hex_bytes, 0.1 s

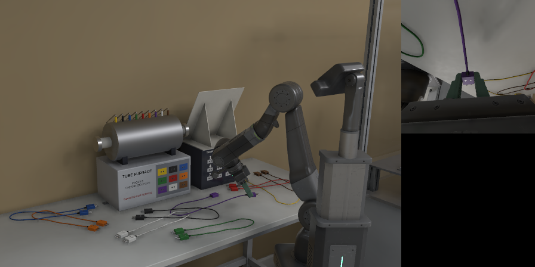R 213 707 1720, 50 87 7, -12 0 99, 24. Base. Camera 781, 0 25 97, 100 -1 0

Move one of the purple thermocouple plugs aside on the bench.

7BF7AE8E185A806894FFE800800800
